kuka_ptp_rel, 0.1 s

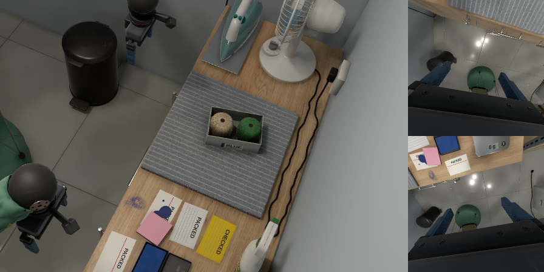R joints 77 52 -55 103 87 -115 48, 761 -343 321, 0 0 -100, 0 -100 0, 110. L joints 63 52 -50 116 83 -113 59, 687 280 217, -1 -1 -100, 2 -100 1, 110. Torso joints 630. Camera 1101 -626 1447, -9 50 -86, 92 38 12

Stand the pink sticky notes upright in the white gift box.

L: PTP_REL {A1 2.51, A2 -0.96, A3 -3.79, A4 -2.11, A5 1.76, A6 2.72, A7 3.11}
